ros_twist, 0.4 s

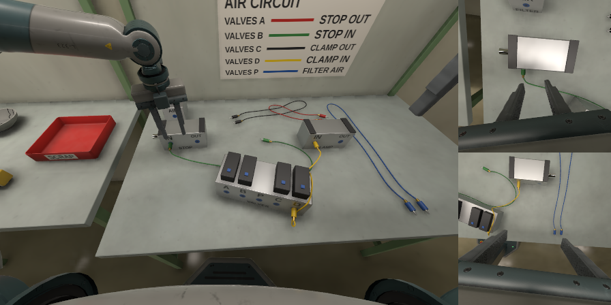R 403 -420 1125, 0 0 -100, 0 -100 0, 128. L 534 189 927, 0 0 -100, 34 -94 0, 48. Base. Camera 130 2 1319, 63 1 -77, 2 -100 0

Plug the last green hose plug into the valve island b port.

right_twist: {linear: {x: 0.002, y: -0.002, z: -0.002}, angular: {x: 0.00, y: 0.00, z: 0.00}}
right_gripper: {position: 0.128}
left_twist: {linear: {x: 0.065, y: -0.272, z: 0.003}, angular: {x: 0.01, y: -0.01, z: 0.68}}
left_gripper: {position: 0.047}
cmd_vel: {linear: {x: 0.000, y: 0.000}, angular: {z: 0.000}}
